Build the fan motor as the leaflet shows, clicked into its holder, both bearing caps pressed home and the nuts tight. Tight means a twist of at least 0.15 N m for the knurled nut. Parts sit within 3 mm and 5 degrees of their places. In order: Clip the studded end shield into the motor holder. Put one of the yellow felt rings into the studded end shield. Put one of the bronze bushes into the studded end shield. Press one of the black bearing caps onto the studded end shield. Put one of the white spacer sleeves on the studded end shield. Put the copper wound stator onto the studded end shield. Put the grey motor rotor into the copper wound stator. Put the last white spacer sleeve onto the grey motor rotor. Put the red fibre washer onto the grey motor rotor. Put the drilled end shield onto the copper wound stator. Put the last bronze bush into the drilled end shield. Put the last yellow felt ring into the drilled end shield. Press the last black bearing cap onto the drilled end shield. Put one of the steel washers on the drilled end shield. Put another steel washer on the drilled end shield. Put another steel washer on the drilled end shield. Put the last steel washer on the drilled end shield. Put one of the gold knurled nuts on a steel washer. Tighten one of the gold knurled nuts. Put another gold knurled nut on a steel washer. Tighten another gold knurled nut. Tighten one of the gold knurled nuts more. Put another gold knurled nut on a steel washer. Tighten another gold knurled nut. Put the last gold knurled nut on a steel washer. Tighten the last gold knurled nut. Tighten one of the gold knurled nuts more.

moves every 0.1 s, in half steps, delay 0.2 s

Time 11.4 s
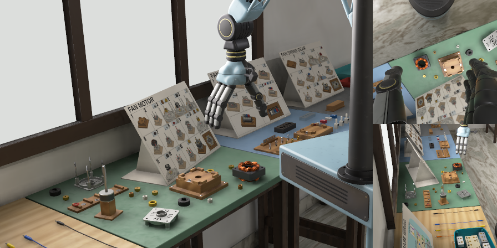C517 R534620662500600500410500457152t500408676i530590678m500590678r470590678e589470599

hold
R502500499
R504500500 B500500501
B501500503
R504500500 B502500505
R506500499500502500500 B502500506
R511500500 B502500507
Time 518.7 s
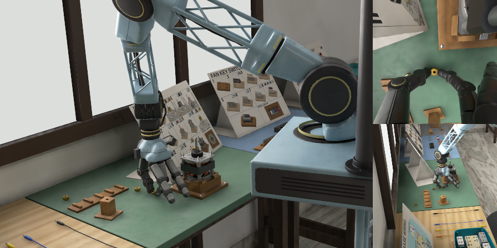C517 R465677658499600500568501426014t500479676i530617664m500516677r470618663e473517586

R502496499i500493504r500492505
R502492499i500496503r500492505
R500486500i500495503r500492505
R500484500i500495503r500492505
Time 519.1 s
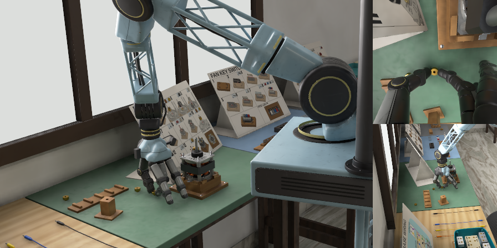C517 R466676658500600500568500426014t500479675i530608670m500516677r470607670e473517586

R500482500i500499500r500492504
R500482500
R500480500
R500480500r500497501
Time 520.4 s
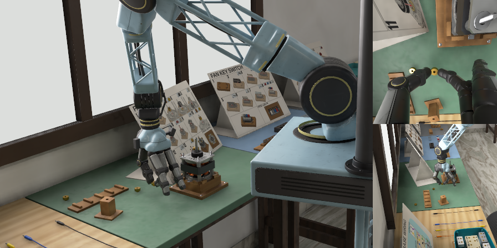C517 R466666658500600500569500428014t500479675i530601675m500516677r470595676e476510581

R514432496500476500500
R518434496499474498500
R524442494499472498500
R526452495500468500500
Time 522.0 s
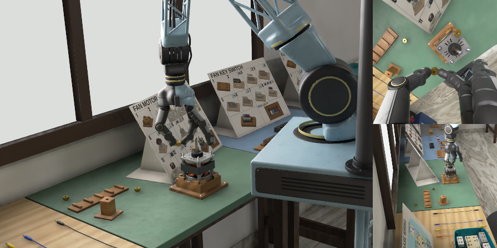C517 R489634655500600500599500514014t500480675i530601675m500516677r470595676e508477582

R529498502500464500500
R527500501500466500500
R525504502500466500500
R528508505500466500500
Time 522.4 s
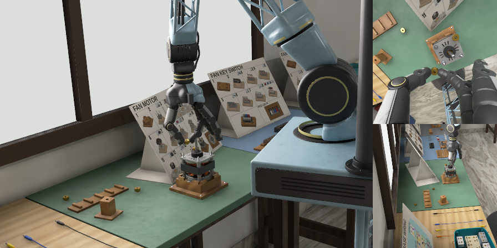C517 R495633655500600500592500540014t500480675i530601675m500516677r470595676e515474585

R527520505498466501500
R521530508500468500500
R514536507499480498500
R506534504
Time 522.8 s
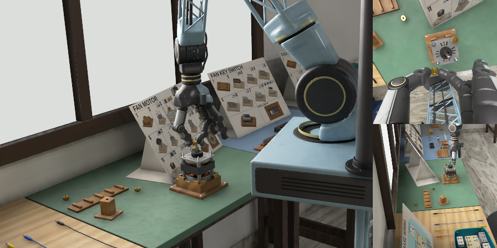C517 R501637656500600500579501562014t500480675i530601675m500516677r470595676e518474592

R500520500
hold
hold
hold
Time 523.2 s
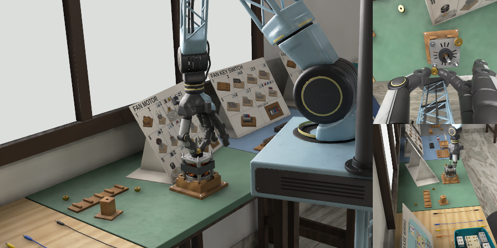C517 R502642657500600499575500566014t500480675i530601675m500516677r470595676e516476595

R501500502
R501500502501500502500
R500500500
hold
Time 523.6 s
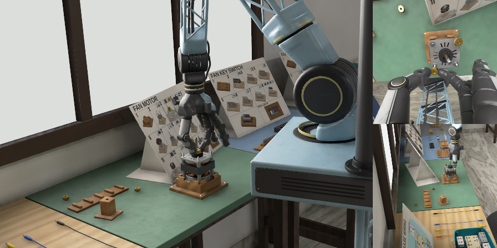C517 R502642657500600499575500566014t500480675i530601675m500516677r470595676e516476596

hold
hold
R502502499
R502506499
R502508499
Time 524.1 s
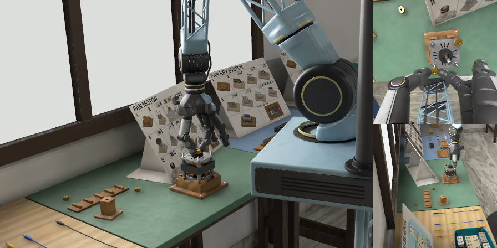C517 R502642657500600500575500566014t500480675i530601675m500516677r470595676e516476596

R500508500
R500508500
R500506500
R501504502
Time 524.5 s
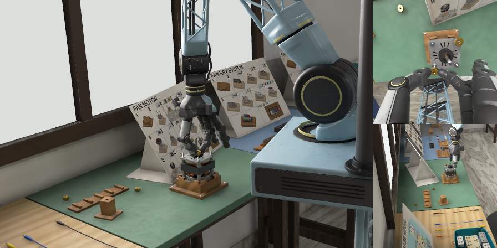C517 R502644657500600500575500566014t500480675i530601675m500516677r470595676e515477597

hold
R500500500
hold
hold
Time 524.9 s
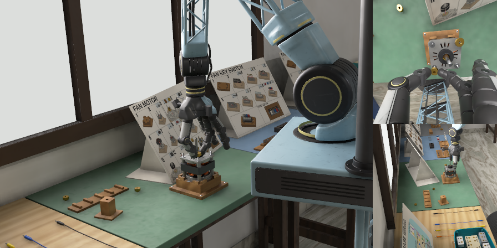C517 R502645657500600500575500566014t500480675i530601675m500516677r470595676e515477598

R500500500
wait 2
R500502500
hold
R500504500
R500504500
R500504500
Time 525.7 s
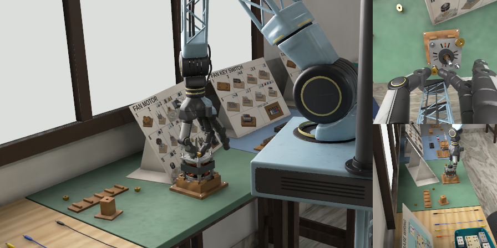C517 R502645657500600500575500566014t500480675i530601675m500516677r470595676e515477598

R500504500
R502506499
R502506499
R500506500
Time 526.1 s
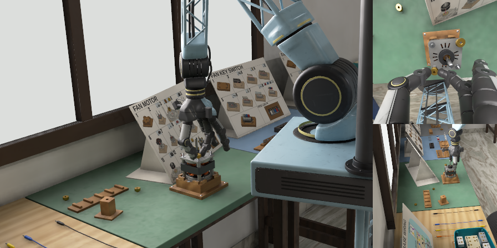C517 R502646657500600500575500566014t500480675i530601675m500516677r470595676e515478599

R500506500
R500506500
R500504500
R500504500
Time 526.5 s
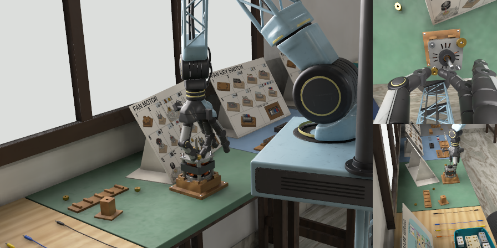C517 R502648657500600500575501566014t500480675i530601675m500517677r470595676e514479600

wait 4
R500504500500522500500
R500504500500542500500
R500504500499550498500
R500504500499552498500
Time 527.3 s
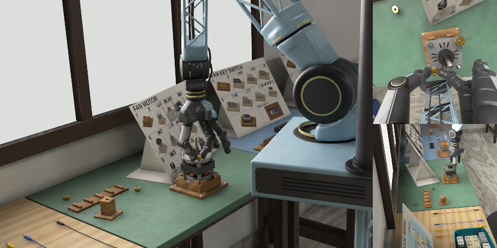C517 R502648657499600500584501554014t500480675i530601675m500517677r470595676e513479598

R500504500502552499500
R500502500502552499500
R500502500500552500500
R501504502500552500500
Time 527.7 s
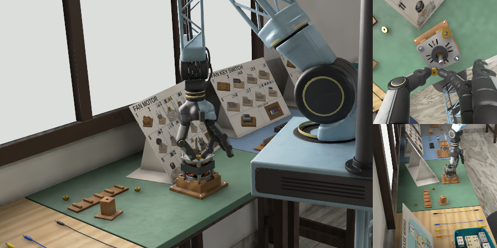C517 R502648657500600500598500519014t500480675i530601675m500517677r470595676e508481594

R500504500500552500500
R500504500500552500500
R501504502500552500500e470518478
R501502502500552500500e470518478
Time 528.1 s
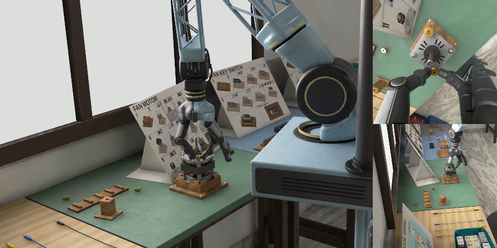C517 R502648657499600500598501480014t500480675i530601675m500517677r470595676e503483591

R500502500500550500500e474516481
R500504500500548500500e477514484
R500502500499530498500e487510491
Re494504496
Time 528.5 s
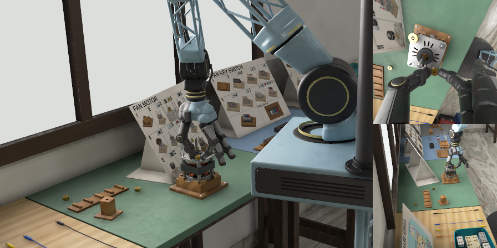C517 R502648657499600500583501444014t500480675i530601675m500517677r470595676e498487587

R503502501500502500500
hold
hold
Rt500507498i500506497m500490497
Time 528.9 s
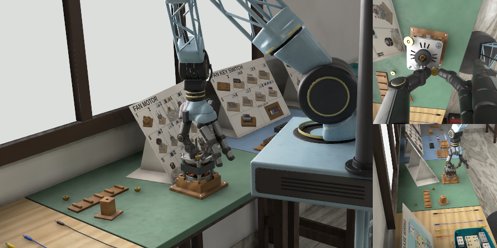C517 R502648657499600500581500442014t500480675i530601675m500517677r470595676e498487587

Rt500502499i500502499m500497499
Rt500499500i500499501m500501500
hold
Rt500499500m500501500
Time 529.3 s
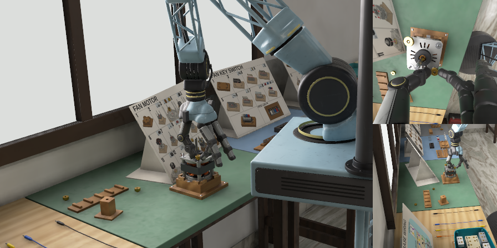C517 R502648657499600500581500442017t500478676i530601674m500518678r470595676e498487587

R500502500
Rt500497500i500505497m500504500r500507497
Rt500494500i500511493m500506500r500514493
Ri500515490r500519489
Rt500497500i500510493r500516489
R500500500500498500500i500506495r500514489
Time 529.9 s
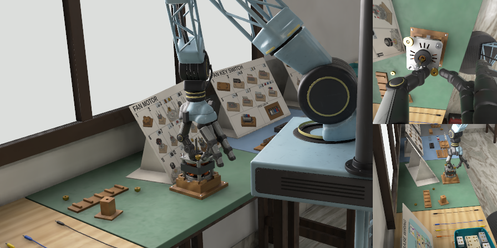C517 R502648657499600500581500442025t500474676i530609670m500523678r470605671e498487587

R500502500500486500500i500505496r500510492
R501502502500470500500i500505496r500507495
R501502502500442500500i500506495r500504497
R500500500500416500500i500505496
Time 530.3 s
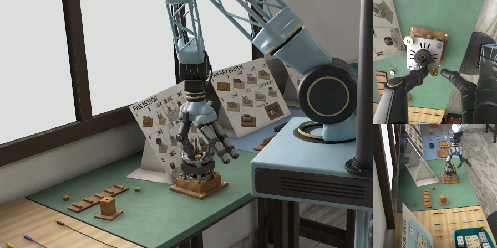C517 R502648657500600500586500448029t500472676i530615665m500524678r470622659e499486588

R500500500500404500500i500505496
R499500498500400500500i500505496r500502498
R500500500500400500500i500505496
R500498500500406500500
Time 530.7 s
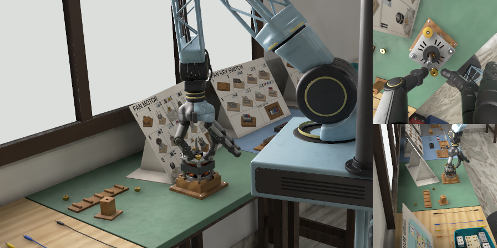C517 R502648657500600500600500508029t500473676i530621661m500524678r470622659e507482594

R498498505501428502500
R495498509501454502500i500502498
R498500501500478500500
hold
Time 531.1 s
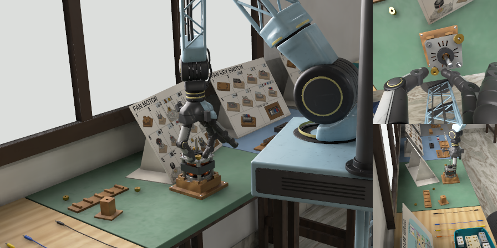C517 R502648657500600500577500564029t500473676i530623659m500525678r470623659e513479599

Ri500503497
hold
hold
R502500499
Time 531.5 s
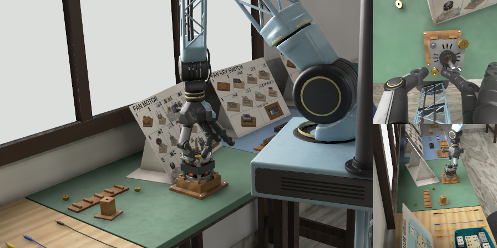C517 R502648657500600500573500569029t500473676i530623659m500525678r470623659e513479599

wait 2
Rt500501500i500502498r500502498
Rt500504500m500496500
hold
Rt500504500m500496500
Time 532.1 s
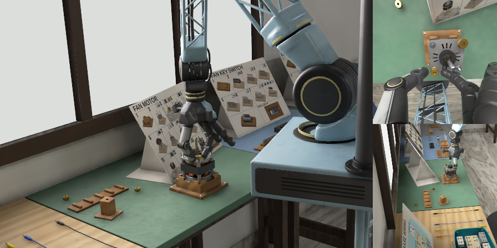C517 R502648657500600500573500569027t500474675i530622660m500524678r470622660e513479600

Rt500504500m500496500
Rt500504500m500496500
Rt500501500m500496500
Rt500499500m500496500
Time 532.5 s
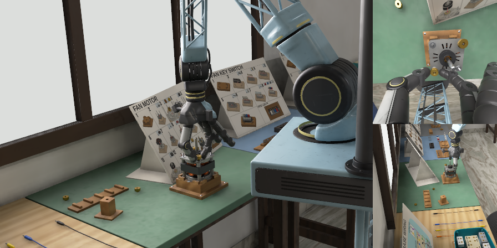C517 R502648657500600500573500569018t500478676i530621660m500519678r470622660e513479600

R501500502t500502499m500497499
Rt500506498i500500499m500493497r500500499
Rt500510497i500496503m500488495r500496503
Rt500510497i500493505m500488495r500493506
R500500500500504500500t500510497i500494504m500488495r500494504
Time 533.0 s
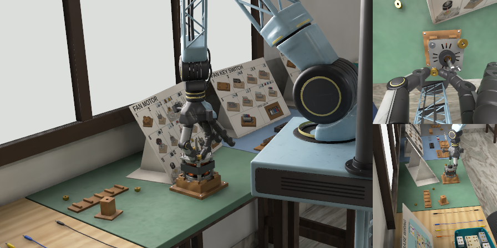C517 R502648657500600500573500569015t500478675i530619662m500517677r470619662e513479600

R500500500500532500500i500497502r500496503
R500500500500568500500i500499500r500496503
R500500500500588500500r500494504
R500500500500590500500r500497502
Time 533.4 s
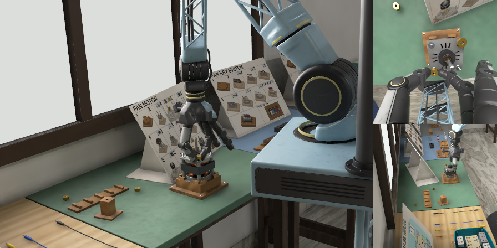C517 R502648657500600500583500555014t500479675i530606671m500516677r470612668e511480597

R500500500500590500500
R501500502500590500500i500505497m500487495r500499500
R500500500500590500500
R500500500500586500500t500508497m500489496r500497501
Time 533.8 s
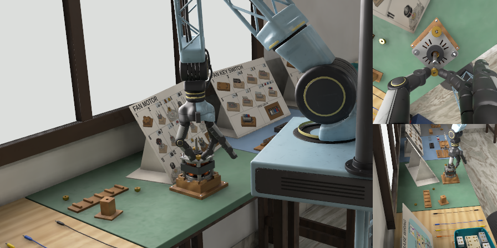C517 R502648657500600500600500490010t500481675i530603674m500515676r470607671e503484591

R500500500500556500500r500495503
Rr500494503
hold
hold
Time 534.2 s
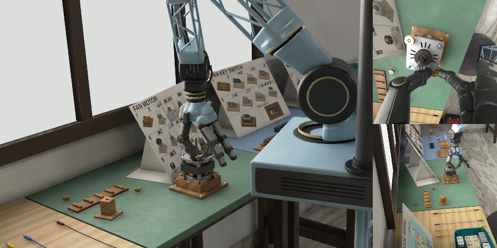C517 R502648657499600500582500443008t500482675i530607671m500514676r470603673e498487587

Rt500504499m500494498
Rt500501500m500499500r500502499
Rt500499500m500501500
hold
Rt500499500m500501500
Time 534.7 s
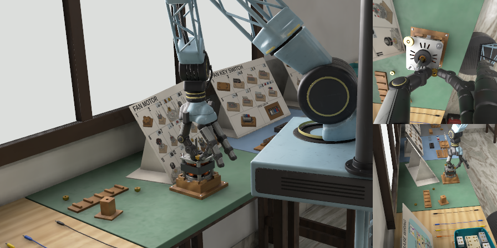C517 R502648657499600500583500444012t500481675i530608671m500516677r470601674e498487587

Rt500499500
Rt500495500m500504500
Rt500493500i500508494m500508500r500512493
Ri500507495m500507501r500516490
Rt500496501i500513490m500505501r500516489
Rr500512490
